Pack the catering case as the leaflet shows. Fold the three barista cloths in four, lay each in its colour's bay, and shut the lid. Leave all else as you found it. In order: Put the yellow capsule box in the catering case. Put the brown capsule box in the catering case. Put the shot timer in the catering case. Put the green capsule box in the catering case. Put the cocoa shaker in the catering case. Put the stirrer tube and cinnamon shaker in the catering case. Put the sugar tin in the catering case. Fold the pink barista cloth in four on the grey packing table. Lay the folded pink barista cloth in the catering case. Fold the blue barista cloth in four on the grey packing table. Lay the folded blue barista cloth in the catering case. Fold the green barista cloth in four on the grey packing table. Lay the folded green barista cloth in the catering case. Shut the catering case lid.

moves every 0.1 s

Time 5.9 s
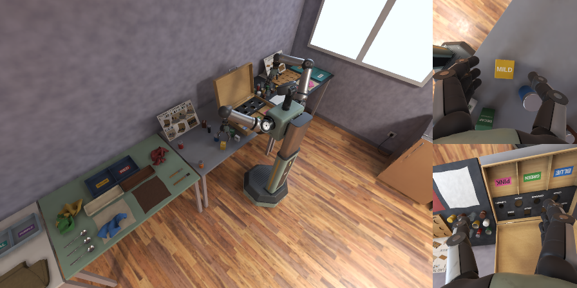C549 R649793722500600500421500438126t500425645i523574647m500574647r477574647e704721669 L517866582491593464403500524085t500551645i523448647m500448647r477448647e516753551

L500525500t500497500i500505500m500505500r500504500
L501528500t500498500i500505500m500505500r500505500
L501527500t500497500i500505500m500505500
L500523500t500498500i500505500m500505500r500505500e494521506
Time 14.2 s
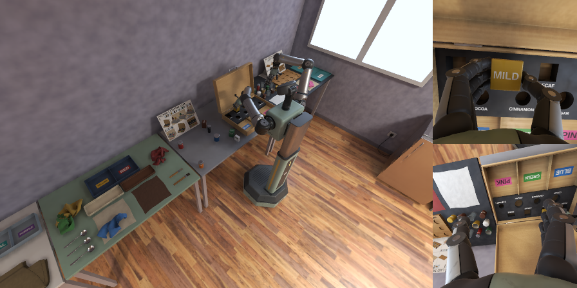C549 R649793722500600500421500438126t500425645i523574647m500574647r477574647e704721669 L560872716475593528574500567045t500533645i523471647m500471647r477471647e568780626

hold
L499500497
L499502495
L499504495
L500505496
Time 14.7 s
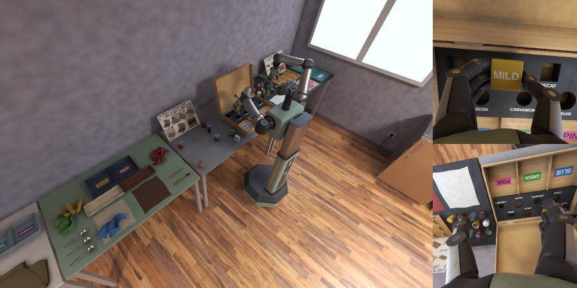C549 R649793722500600500421500438126t500425645i523574647m500574647r477574647e704721669 L560873715475593528574500567045t500533645i523471647m500471647r477471647e567780626

L500505497
L500505498
L500506498
L501506498
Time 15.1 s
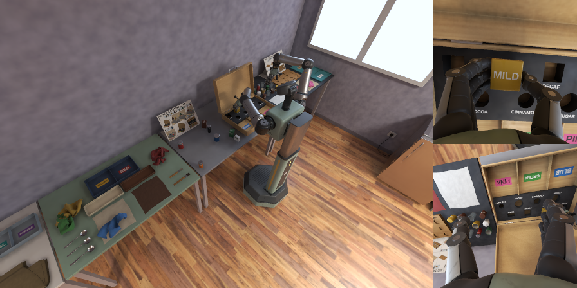C549 R649793722500600500421500438126t500425645i523574647m500574647r477574647e704721669 L560876715475593528574500567045t500533645i523471647m500471647r477471647e567782626

L500506498
L499507498
L499506498
L500504498
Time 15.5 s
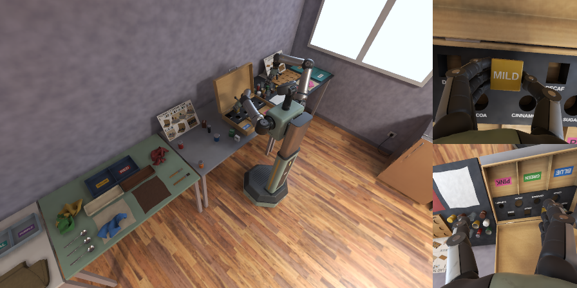C549 R649793722500600500421500438126t500425645i523574647m500574647r477574647e704721669 L560879715475593528574500567045t500533645i523471647m500471647r477471647e567784626

L500504498e501511501
L500504498e501512501
L500504497
L501502498
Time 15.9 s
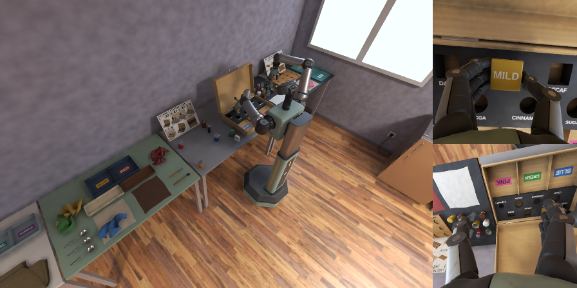C549 R649793722500600500421500438126t500425645i523574647m500574647r477574647e704721669 L560881715475593528574500567045t500533645i523471647m500471647r477471647e567787626

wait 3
Lt500494499i500504499m500504499r500504499
Lt500499500i500500501m500501500r500501500
Lt500501500i500499500m500499500r500499500
Lr500499500
Lt500501500i500499500m500499500r500499500
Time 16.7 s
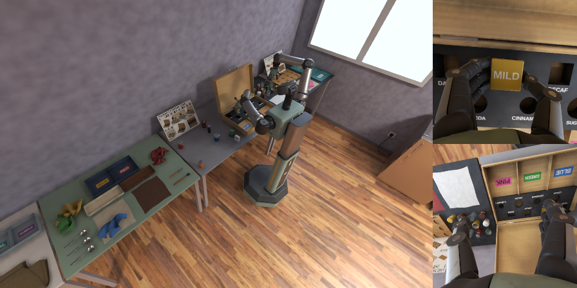C549 R649793722500600500421500438126t500425645i523574647m500574647r477574647e704721670 L560882715475593528574500567048t500535645i523470647m500470647r477470647e567787626

Lt500501500i500499500m500498500r500498500
Lt500505500i500494500m500494500r500494500
Lt500509500i500490500m500490500r500491500
Lt500509500i500489500m500490500r500490500
Lt500506500
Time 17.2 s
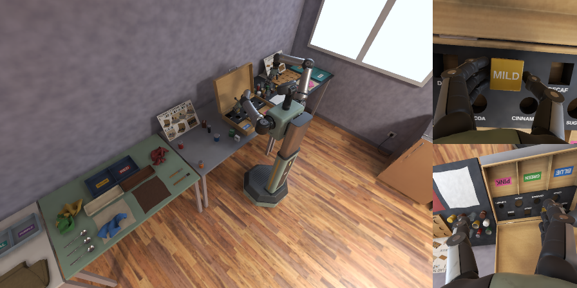C549 R649793722500600500421500438126t500425645i523574647m500574647r477574647e704721669 L560882715475593528574500567062t500541645i523462647m500462647r477462647e567787626

Lt500502500
hold
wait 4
L499499498
L499499497
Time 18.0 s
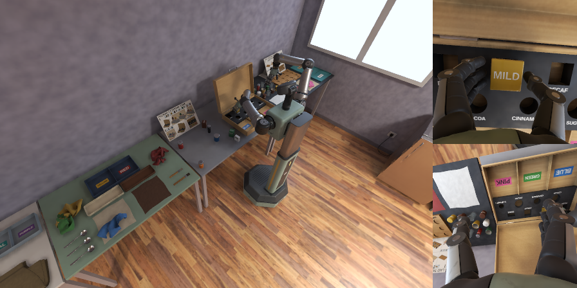C549 R649793722500600500421500438126t500425645i523574647m500574647r477574647e704721669 L560882715475593528574500567067t500544645i523458647m500459647r477458647e567787626

hold
hold
hold
L500490497
L500480496
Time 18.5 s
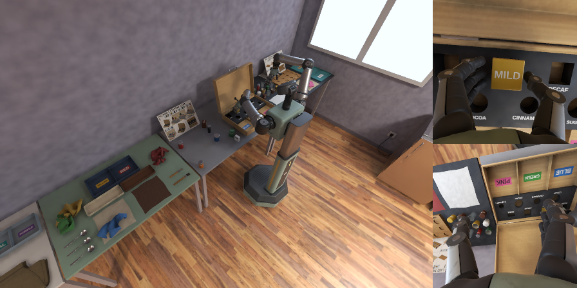C549 R649793722500600500421500438126t500425645i523574647m500574647r477574647e704721669 L560880715475593528574500567067t500544645i523458647m500459647r477458647e566786626

L500470495
L498465493
L494467489499499499500
L488474484499497499500
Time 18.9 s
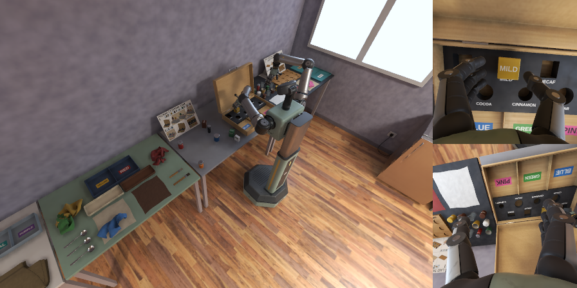C549 R649793722500600500421500438126t500425645i523574647m500574647r477574647e704721669 L559867712475593528574500568067t500544645i523458647m500459647r477458647e562776623

L481483478499495499500
L475489473499494499500
L470493471499493498500
L468496471499493498500
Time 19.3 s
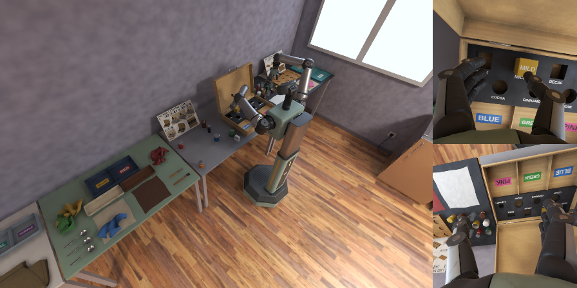C549 R649793722500600500421500438126t500425645i523574647m500574647r477574647e704721670 L549862702474594524567499574067t500544645i523458647m500459647r477458647e550771616

L468496471498493499500
L469496471498493499500
L469496471499493499500
L467497470499493498500
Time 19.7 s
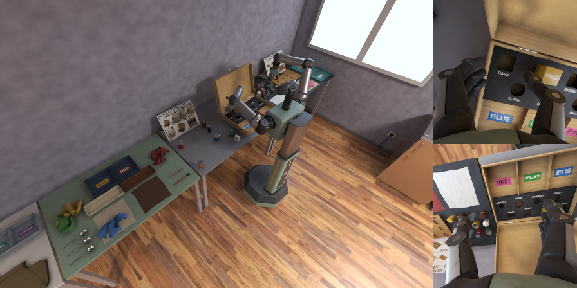C549 R649793722500600500421500438126t500425645i523574647m500574647r477574647e704721670 L535860689474594520559499581067t500544645i523458647m500459647r477458647e538769607

L466497473499493498500
L465497477499493499500
L463498481499492499500
L462499483499492499500
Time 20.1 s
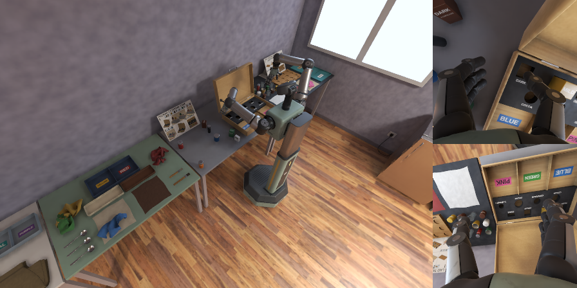C549 R649793722500600500421500438126t500425645i523574647m500574647r477574647e704721670 L520859679474595516550499587067t500544645i523458647m500459647r477458647e530768598

L462500483499492499500
L462500483499491498500
L462499485499491498500
L461499486500492499500
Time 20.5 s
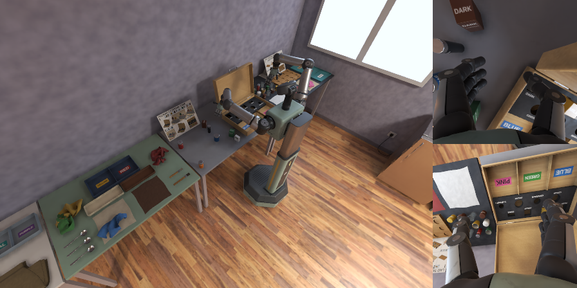C549 R649793722500600500421500438126t500425645i523574647m500574647r477574647e704721670 L503860672475596511538499593067t500544645i523458647m500459647r477458647e526770593

L459499486500492499500
L458499486499491499500
L458498487499491499500
L459498489500492499500
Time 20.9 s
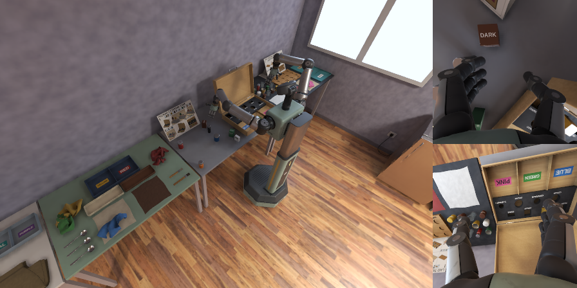C549 R649793722500600500421500438126t500425645i523574647m500574647r477574647e704721670 L485860666476597507525500597067t500544645i523458647m500459647r477458647e525772593

L460499489500492499500
L464501489500492500500
L472507491500495500500
L481514494500498500500
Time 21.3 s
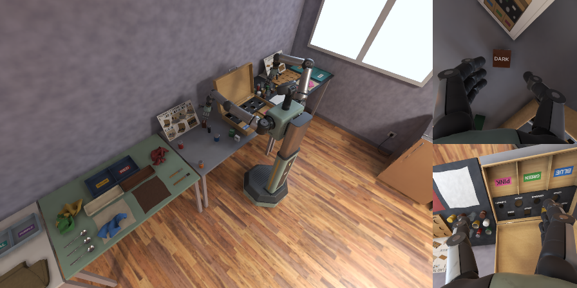C549 R649793722500600500421500438126t500425645i523574647m500574647r477574647e704721669 L469861662477597504515499599067t500544645i523458647m500459647r477458647e529778599

L489515496
L495511498
L498505498
hold
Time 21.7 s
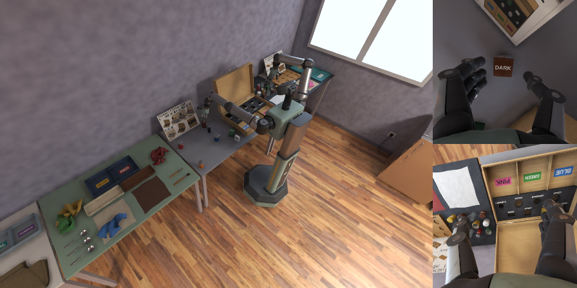C549 R649793722500600500421500438126t500425645i523574647m500574647r477574647e704721669 L465866662477597504515500599067t500544645i523458647m500459647r477458647e532785604

hold
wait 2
L502500497
L504500496
L504500496
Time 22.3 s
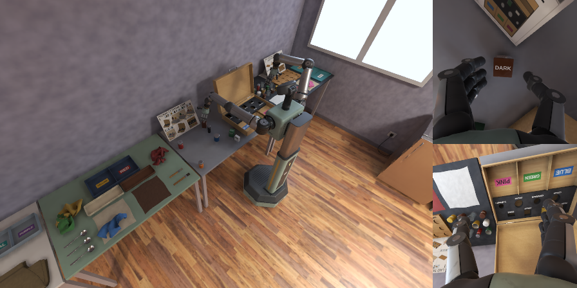C549 R649793722500600500421500438126t500425645i523574647m500574647r477574647e704721669 L465866662476597504515500599067t500544645i523458647m500459647r477458647e531784603

hold
hold
hold
L502504497i500501500
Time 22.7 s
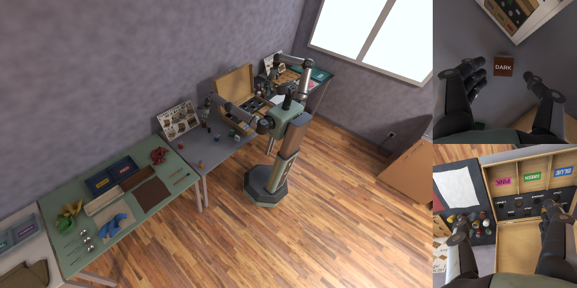C549 R649793722500600500421500438126t500425645i523574647m500574647r477574647e704721669 L465866662476597504515500599067t500544645i523458647m500459647r477458647e531784602

L501510497t500499500m500501500r500501500
L501516496t500496500m500502500r500502500
L502518497t500499500i500501500m500501500r500501500
L503519497t500497500i500502500m500501500r500501500
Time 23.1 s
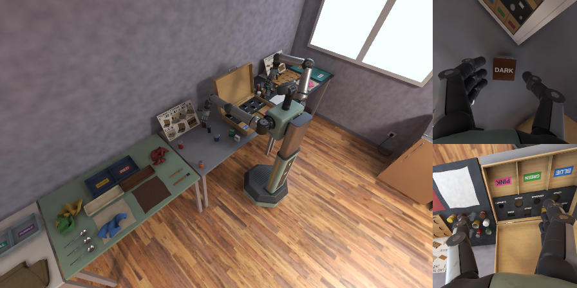C549 R649793722500600500421500438126t500425645i523574647m500574647r477574647e704721669 L466874661477597504515500599065t500542645i523459647m500460647r477459647e531788603

L503519498t500494500i500504500m500503500r500503500
L503516498t500499500i500500499m500501500r500501500
L503513497i500501500r500501500
L502509497
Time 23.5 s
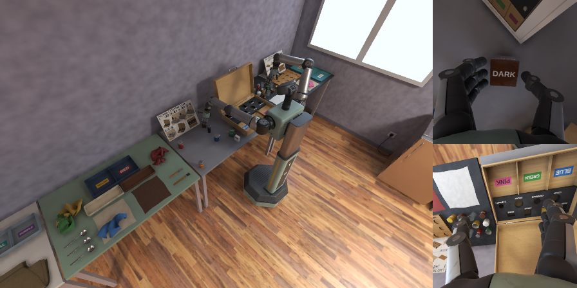C549 R649793722500600500421500438126t500425645i523574647m500574647r477574647e704721669 L466881661477597504515500599061t500540645i523460647m500461647r477461647e532793603

L502507497
L502503498
hold
hold
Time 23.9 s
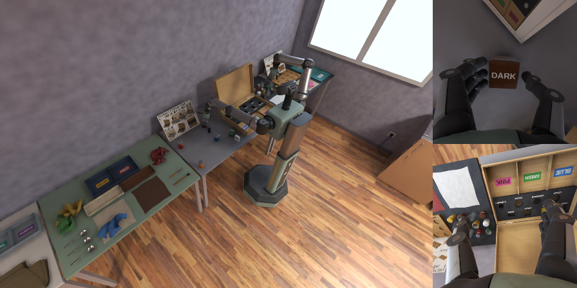C549 R649793722500600500421500438126t500425645i523574647m500574647r477574647e704721669 L466882661477597504515500599062t500540645i523461647m500461647r477461647e533794604

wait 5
Lt500497500i500504500m500504500r500504500
Lt500495500i500505500m500505500r500505500
Li500505500m500505500r500505500
Lt500495500i500505500m500505500r500505500
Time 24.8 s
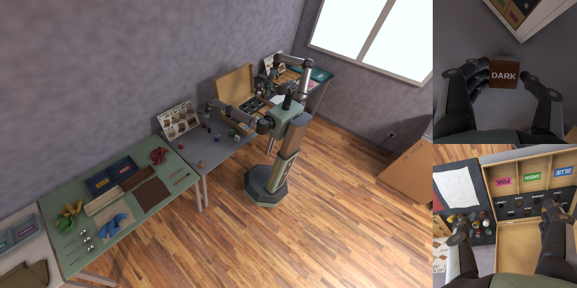C549 R649793722500600500421500438126t500425645i523574647m500574647r477574647e704721669 L466882661477597504515500599054t500537645i523465647m500465647r477465647e533794604

Lt500495500i500505500m500505500r500505500
Lt500495500i500505500m500505500r500505500
Lt500495500i500505500m500505500r500505500
Lt500500499i500502500m500501500r500501500
Lt500495498i500502499m500502499r500502499
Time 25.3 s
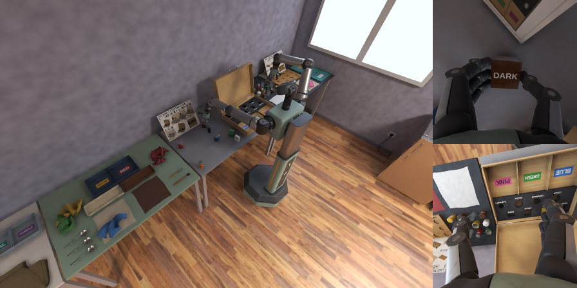C549 R649793722500600500421500438126t500425645i523574647m500574647r477574647e704721669 L466882661477597504515500599048t500534645i523469647m500469647r477469647e533794604

Lt500489498i500505499m500504499r500504499
Lt500485497i500506499m500506499r500507499
Li500507499
L502498496i500508498m500508498r500508498
hold
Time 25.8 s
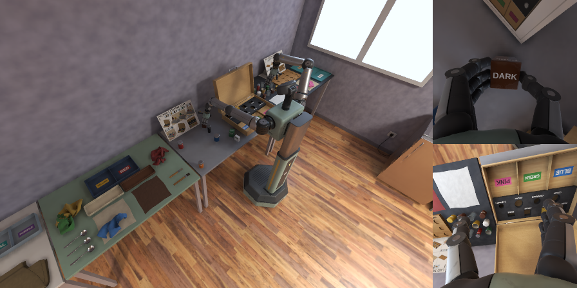C549 R649793722500600500421500438126t500425645i523574647m500574647r477574647e704721669 L466882661477597504515500599045t500532645i523469647m500469647r477469647e532794604

hold
L502490498t500487497m500507499r500507499
L502479499
L502468498
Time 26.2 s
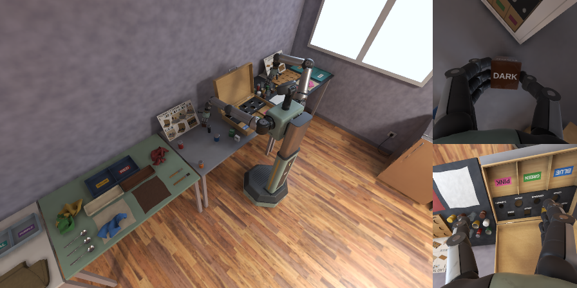C549 R649793722500600500421500438126t500425645i523574647m500574647r477574647e704721669 L466878661476597504515500599045t500532645i523470646m500470646r477470646e531791603

L503462497
L508463497500501500500
L515469499500502500500
L524478501500505500500
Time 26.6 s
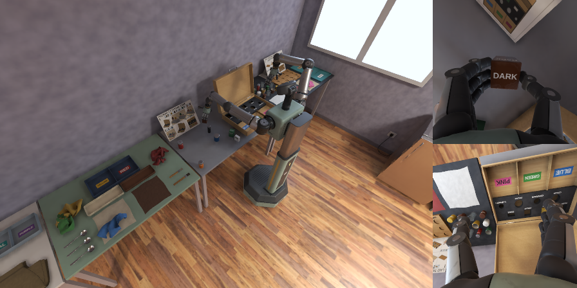C549 R649793722500600500421500438126t500425645i523574647m500574647r477574647e704721669 L469863662476597505516499599045t500532645i523470646m500470646r477470647e528779598

L533485505500509500500
L539488506500511500500
L540490506499511499500
L540491507500511499500
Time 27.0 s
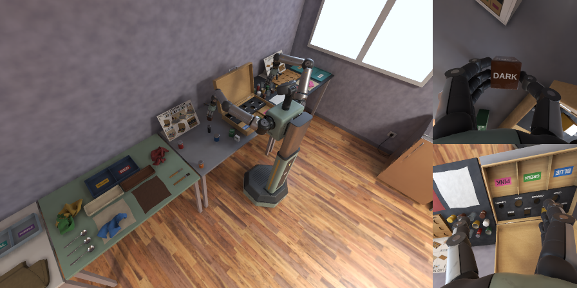C549 R649793722500600500421500438126t500425645i523574647m500574647r477574647e704721670 L484858665477597508531500595045t500532645i523470646m500470646r477470647e524771591

L540492508500510500500
L540493508500510500500
L540494510500511499500
L539496512500511499500
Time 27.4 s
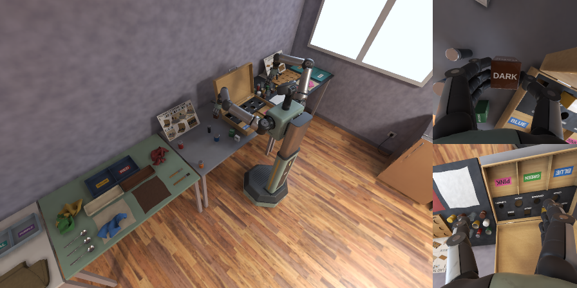C549 R649793722500600500421500438126t500425645i523574647m500574647r477574647e704721670 L502855670479597512546500589045t500532645i523470646m500470646r477470647e524768590

L538499515500510500500
L537500519500510500500e515497518
L536500521500510499500
L535499523500510499500
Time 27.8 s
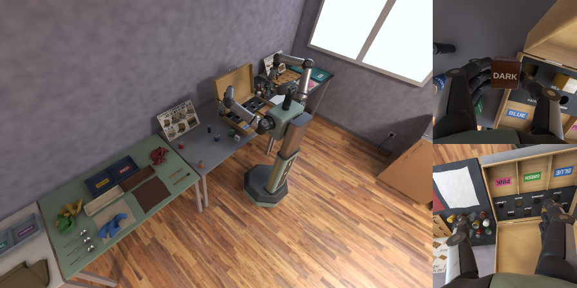C549 R649793722500600500421500438126t500425645i523574647m500574647r477574647e704721669 L518855679481597514559500581045t500532645i523470646m500470646r477470647e530766597

L533499524500510500500
L532500523500510500500
L531503523501510500500
L524511518501508500500
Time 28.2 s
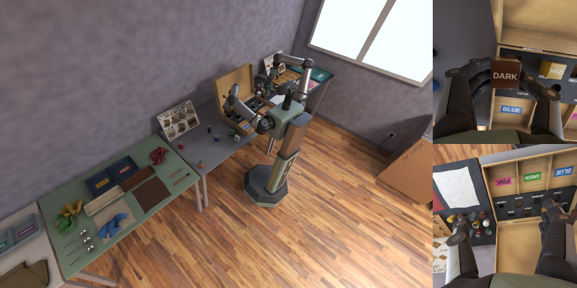C549 R649793722500600500421500438126t500425645i523574647m500574647r477574647e704721669 L532856690483597517571500571045t500532645i523470646m500470646r477470647e538767606

L517519512500505500500
L507524505
L501525501
L498521499
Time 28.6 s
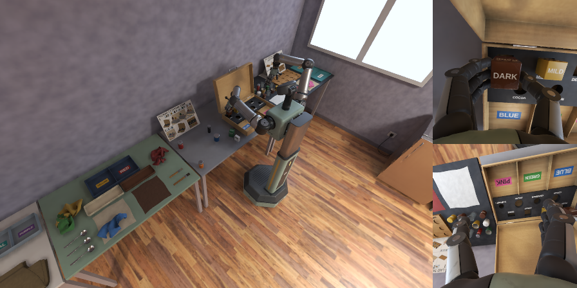C549 R649793722500600500421500438126t500425645i523574647m500574647r477574647e704721669 L536866694484597517574500568045t500532645i523470646m500470646r477470647e541773611

L499515498
L500506498
L500501498
hold
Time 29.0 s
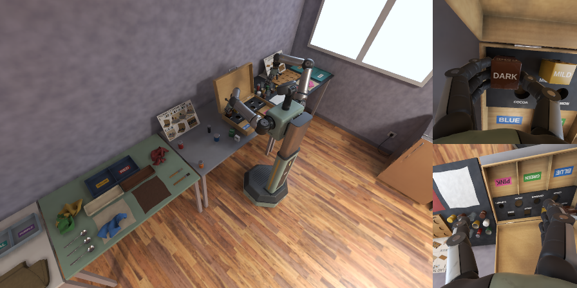C549 R649793722500600500421500438126t500425645i523574647m500574647r477574647e704721669 L536870694484597518574500568045t500532645i523470646m500470646r477470647e541776611

hold
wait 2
L499499499
L499499500
L499499500
